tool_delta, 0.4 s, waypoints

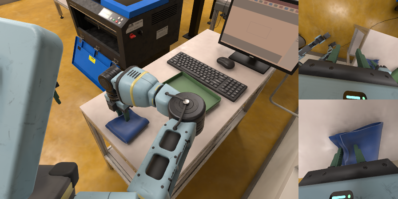R -116 637 462, 11 99 -9, 77 -14 -62, 35. L -365 502 415, -1 100 0, 68 0 73, 49. Camera 663, 0 75 66, 100 1 0

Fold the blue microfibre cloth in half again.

R500509497516500500486 L500500500499499500500
